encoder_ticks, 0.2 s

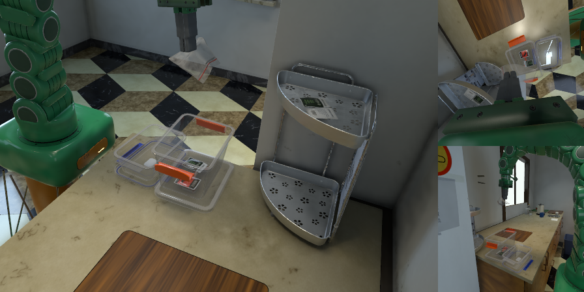R joints -9 2 8 17 -21 31 -77, 566 -65 420, 15 -8 -99, -97 17 -16, 1. Camera 869 -685 669, -27 77 -58, 92 38 7
1942,2073,2141,2246,1804,2406,1173,1

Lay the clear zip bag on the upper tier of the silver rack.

1905,2096,2144,2219,1806,2408,1104,0
